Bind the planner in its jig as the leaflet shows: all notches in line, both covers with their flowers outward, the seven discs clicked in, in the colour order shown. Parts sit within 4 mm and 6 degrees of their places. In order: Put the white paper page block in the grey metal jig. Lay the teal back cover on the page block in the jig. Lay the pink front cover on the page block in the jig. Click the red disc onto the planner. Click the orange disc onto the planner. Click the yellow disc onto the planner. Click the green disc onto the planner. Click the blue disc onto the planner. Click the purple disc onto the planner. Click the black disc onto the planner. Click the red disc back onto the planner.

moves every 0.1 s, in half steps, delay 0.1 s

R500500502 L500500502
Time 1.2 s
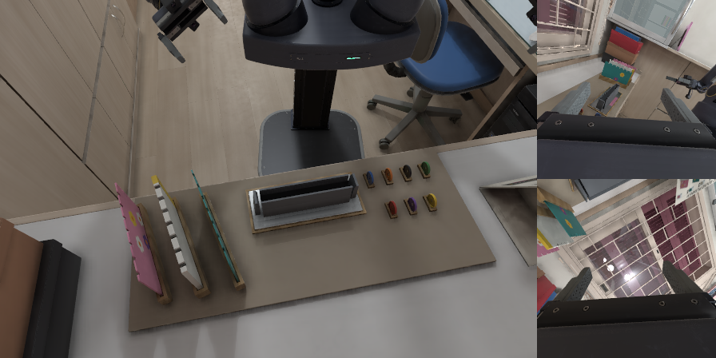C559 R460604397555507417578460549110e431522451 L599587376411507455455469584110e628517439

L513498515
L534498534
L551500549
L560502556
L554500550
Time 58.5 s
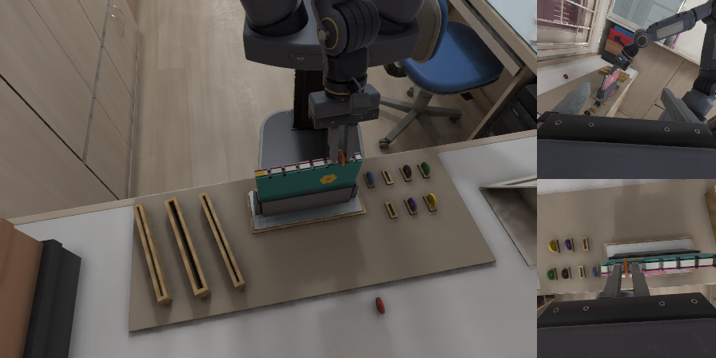C559 R528628338506595468402500483016e498520408 L614587391411507456456469584110e630518442

R528442500
R568470497498500500500
R598502493498500500500
R608520493
R608524493496498498500
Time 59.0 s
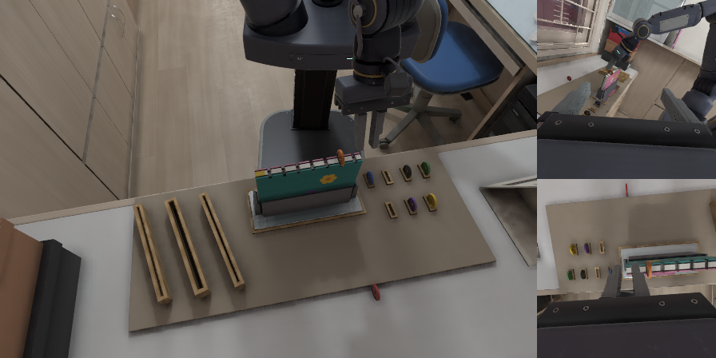C559 R541620337505594467402500483016e505520411 L614587391411507455455469584110e630518442

R606526495
R606530495
R602538491496500500500
R594552492
R578568495
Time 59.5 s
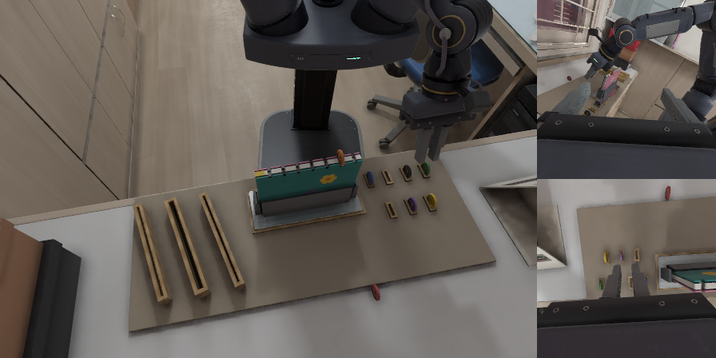C559 R570629334506593465402499482016e525533407 L614587391411507455455469584110e630518442

R558586494498498498500
R536598494
R514590495498500498500
R498568498
R494544500
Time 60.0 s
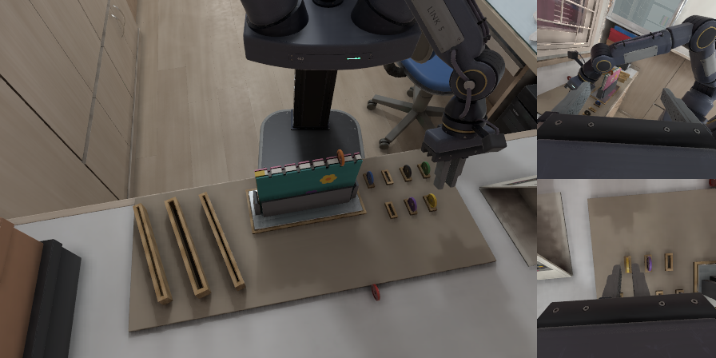C559 R584651332506593463402499481016e539552403 L614587391411507455455469584110e630518442

R496516500
hold
hold
R498498502
R498506502
R498522502
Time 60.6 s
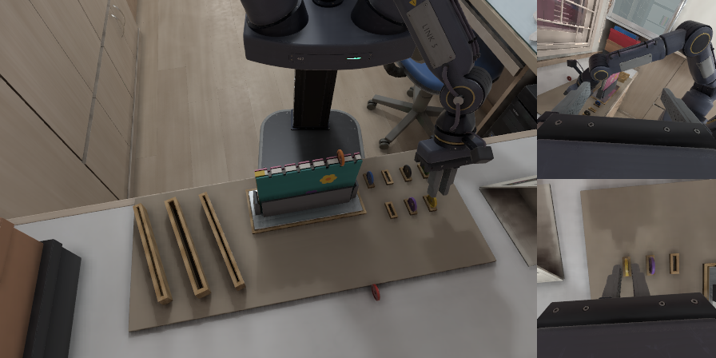C559 R584657332506593463402499481016e540555402 L614587391411507455455469584110e630518442

R498532502
R498532502
R498522502
hold
hold
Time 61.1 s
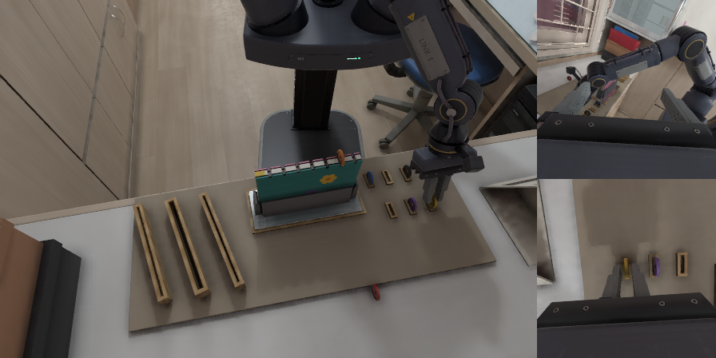C559 R584665332506593463402499481016e541560401 L614587391411507455455469584110e630518442

hold
R498498502500500500484
hold
hold
hold
hold
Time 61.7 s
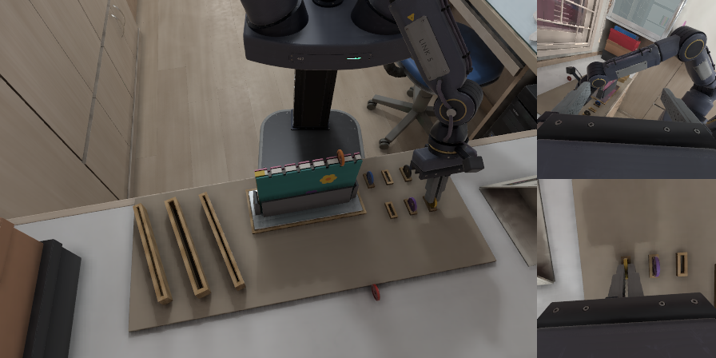C559 R584665332506593463402499481004e541560401 L614587391411507455455469584110e630518442

hold
R498482502
R498452502
R498430502
R498430502
R498452502
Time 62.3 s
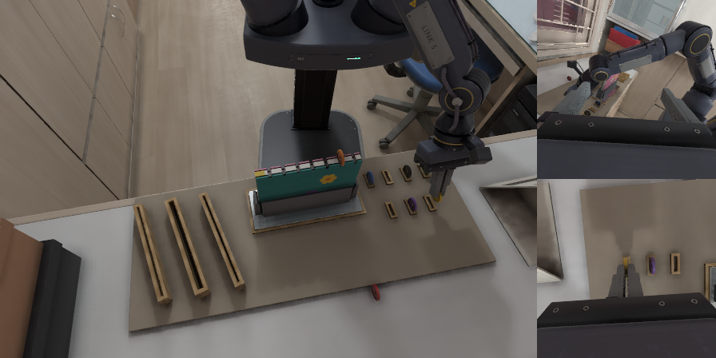C559 R584656332506593463402499481004e539554402 L614587391411507456456469584110e630518442

R498474502
hold
hold
hold
R488466499
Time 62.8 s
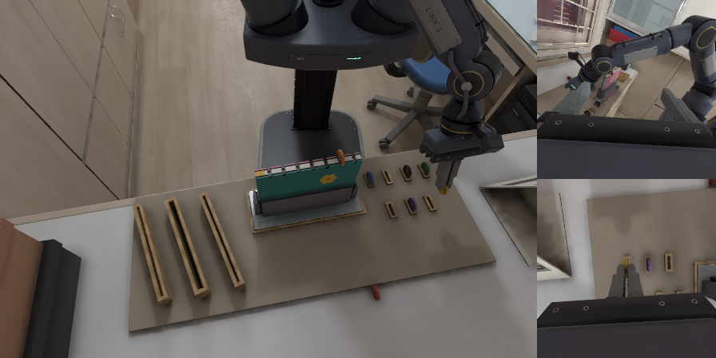C559 R584650332506593463402499481004e538550403 L614587391411507456456469584110e630518442

R476430498
R464410496502500500500
R452408497
R436410500502502500500
R424422505
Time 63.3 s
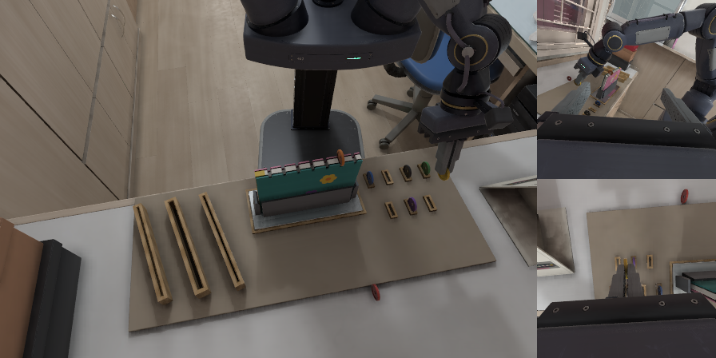C559 R575631331507593464402500481004e530539405 L614587391411507456456469584110e630518442

R410436506502502500500
R402456509
R395472511
R393484513502500502500
R391492514
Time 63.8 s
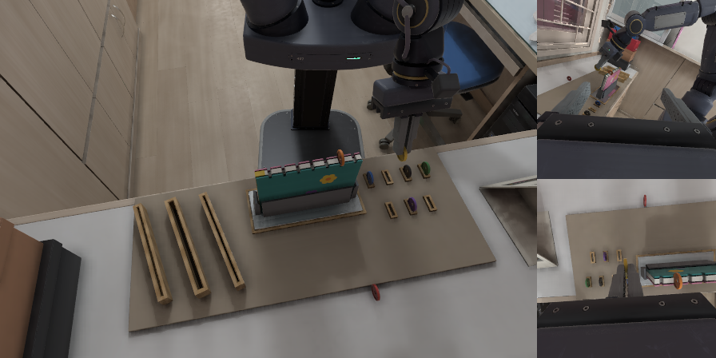C559 R550618333506593465402500482004e511523410 L614587391411507456456469584110e630518442

R391496514502502500500
R397504513
R403512513
R434524509
R468530504
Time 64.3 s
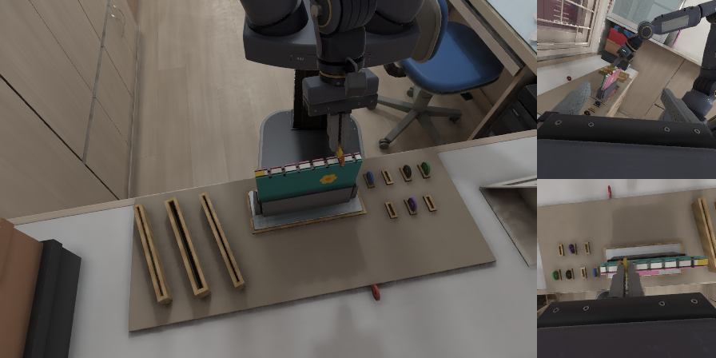C559 R523619336506594466401500483004e494516413 L614587391411507456456469584110e630518442

R488522503
hold
R498498502
hold
R498500502
R498506502502500500500
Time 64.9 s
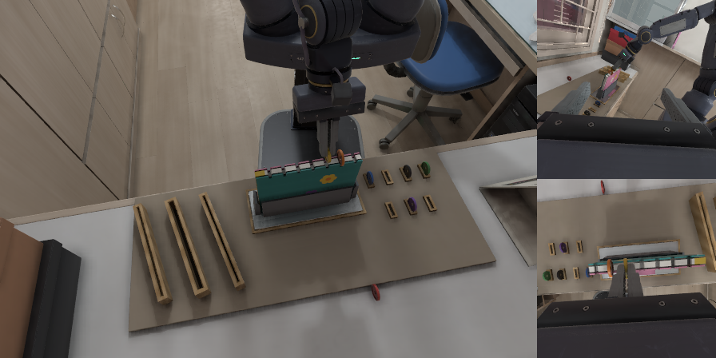C559 R521623336506594466401500483004e493517411 L614587391411507455455469584110e630518442

R498512500
R498516500500500500500
R498518502
R498518504
R498514502
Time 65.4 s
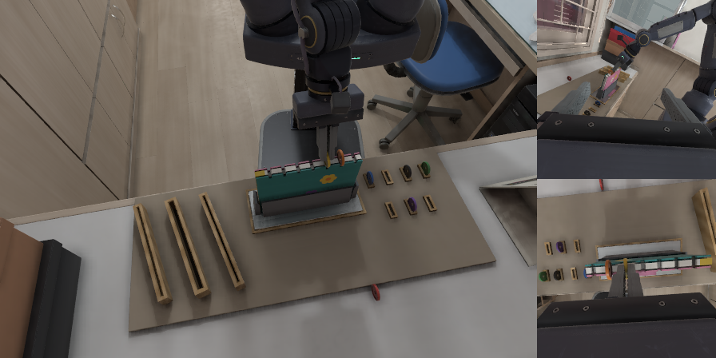C559 R521627336506594467401500483004e494519409 L614587391411507455455469584110e630518442

R498508502
hold
R498498502
R498490502
R498488502
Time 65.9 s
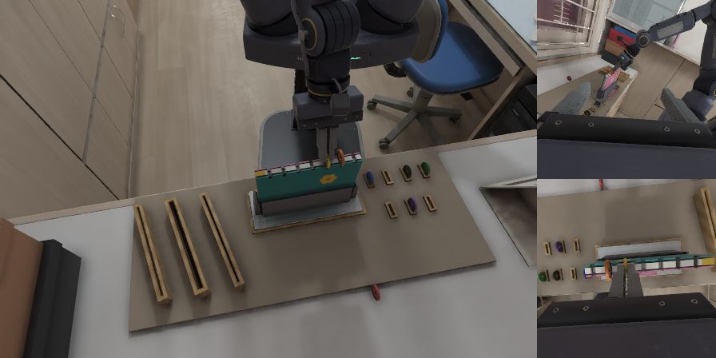C559 R521628336506594467401500483004e494519408 L614587391411507456456469584110e630518442

hold
hold
hold
R498504502
R500508502
R498506502
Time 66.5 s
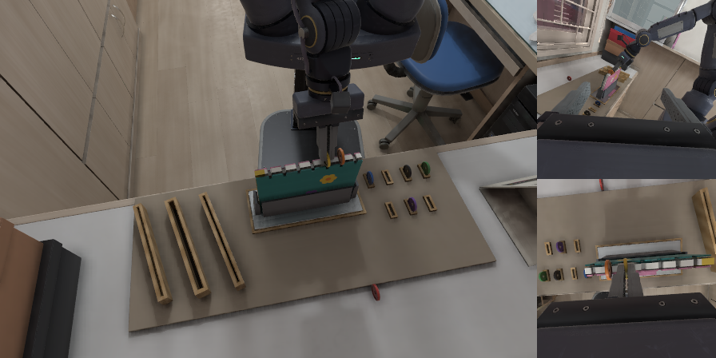C559 R521627336506594467401500483004e494519409 L614587391411507455455469584110e630518442

R498502502
hold
hold
R498502502500500500515
R498502502500500500512
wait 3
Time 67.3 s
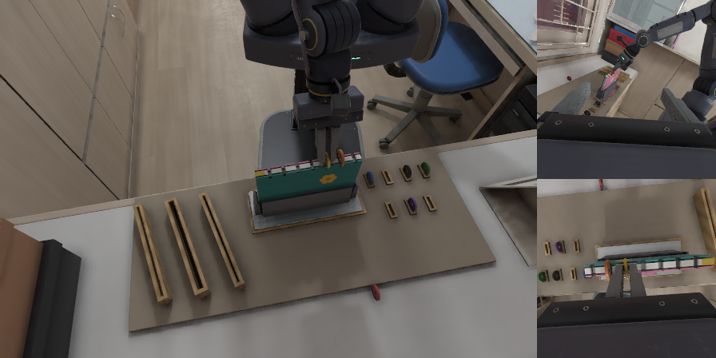C559 R521628336505594467401500483016e494519409 L614587391411507455456469584110e630518442

hold
R498480502
R498446502
R517434507
R547448517
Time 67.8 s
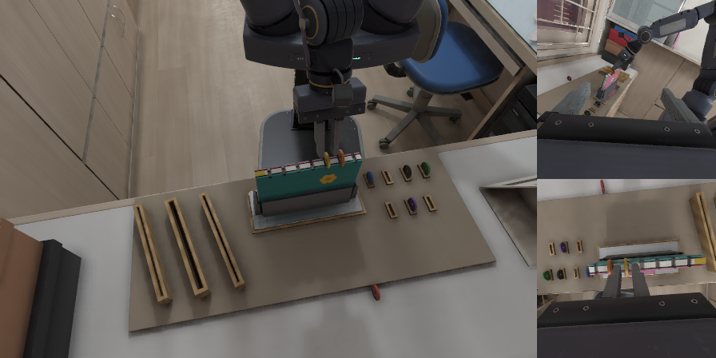C559 R521621336506594466401500483016e493517411 L614587391411507456456469584110e630518442

R574480521
R590510524
R598530529500498500500
R600536529
R598534529
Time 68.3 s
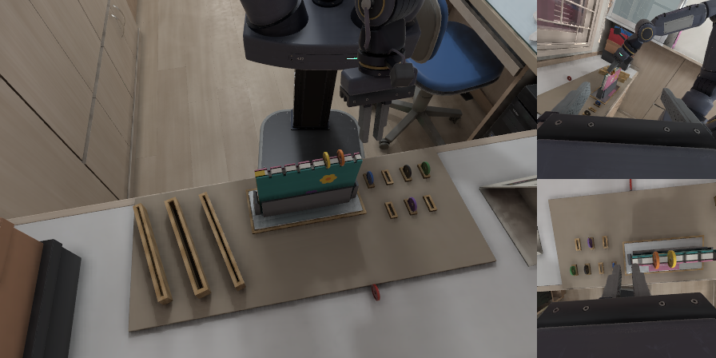C559 R544621342506594467402500482016e504517414 L615587391411507455455469584110e630518442

R598532529
R598534529
R596542529498498498500
R592552528
R584564524
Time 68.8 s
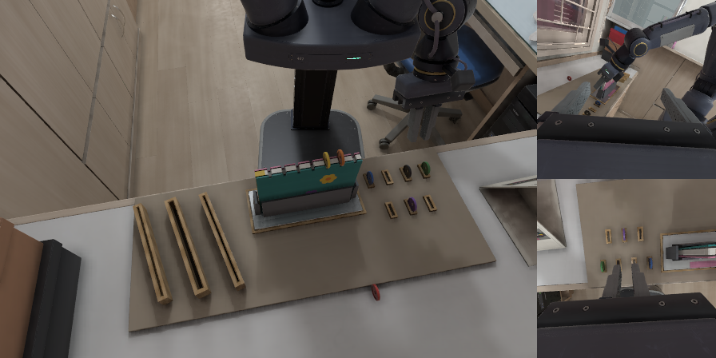C559 R570632350506594466402500482016e525526416 L614587391411507455455469584110e630518442

R570578521
R553592518
R533584512
R515566507
R502542504
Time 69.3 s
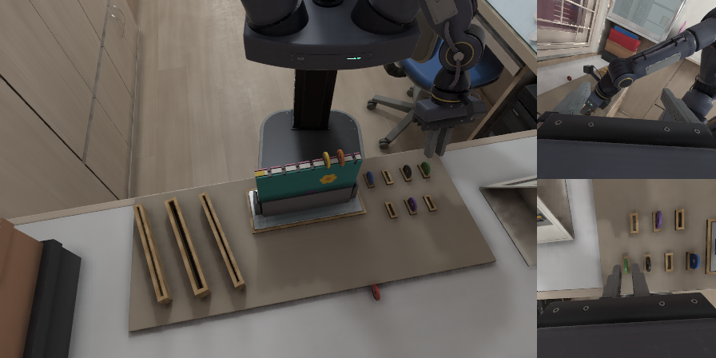C559 R586653354506594466402500482016e542542415 L615587391411507455455469584110e630518442

R498518502
hold
hold
R498514500
R498530500
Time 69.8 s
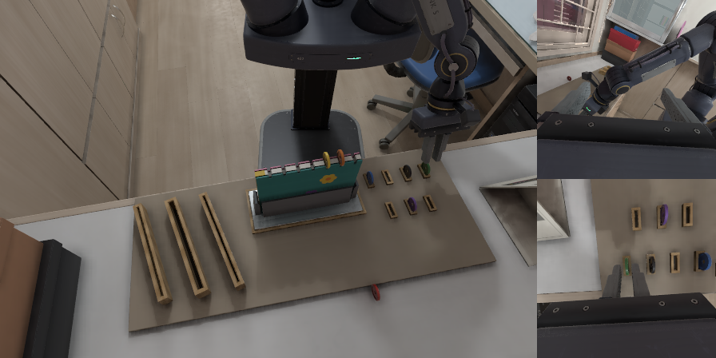C559 R586658354506594466402500482016e544546414 L614587391411507455455469584110e630518442

R498534502
R500528502
R500514502
hold
hold
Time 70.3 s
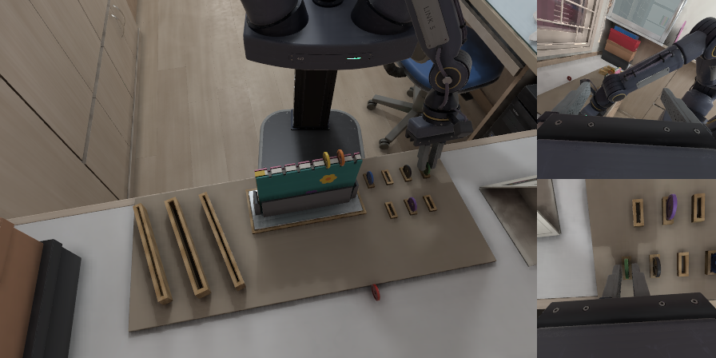C559 R586665354506594466402500482016e546551413 L614587391411507455455469584110e630518442

R498498502500500500484
hold
hold
hold
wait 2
R500492502
